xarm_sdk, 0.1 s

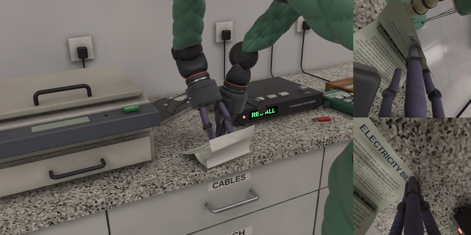R 577 122 13, 11 23 -97, 98 15 15, 2. L 473 183 67, -53 -9 -84, -83 -14 54, 49. Camera -223 590 454, 85 -36 -38, -40 -91 -4
right.set_servo_cartesian([577.0, 121.9, 13.5, 171.4, -12.2, 100.5])
right.set_gripper_position(16)
left.set_servo_cartesian([472.9, 183.5, 67.4, 147.4, 0.0, -80.1])
left.set_gripper_position(405)

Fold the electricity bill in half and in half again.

right.set_servo_cartesian([576.7, 121.6, 9.6, 173.2, -12.1, 99.6])
right.set_gripper_position(0)
left.set_servo_cartesian([462.0, 181.2, 74.3, 147.9, -0.2, -81.2])
left.set_gripper_position(421)
